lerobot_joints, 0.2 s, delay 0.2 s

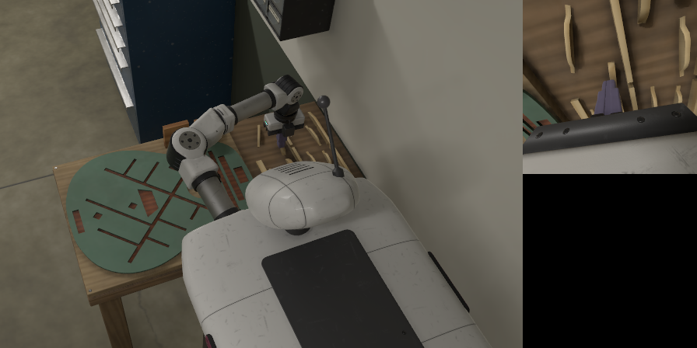R joints -17 103 94 93 77 85 -72, 713 -269 12, 0 0 -100, -6 -100 0, 0. Torso joints 580. Base. Camera -342 365 1404, 54 -30 -78, -40 -91 7
{"j1.pos": -17.1, "j2.pos": 102.7, "j3.pos": 93.9, "j4.pos": 93.0, "j5.pos": 77.2, "j6.pos": 85.3, "j7.pos": -71.5, "grip.pos": 0, "t1.pos": 579.7, "forward.pos": 0.0, "left.pos": 0.0, "turn_left.pos": 0.0}

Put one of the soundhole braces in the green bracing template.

{"j1.pos": -15.9, "j2.pos": 102.7, "j3.pos": 93.7, "j4.pos": 91.5, "j5.pos": 77.3, "j6.pos": 86.1, "j7.pos": -66.3, "grip.pos": 16, "t1.pos": 580.0, "forward.pos": -0.1, "left.pos": -0.1, "turn_left.pos": 0.0}
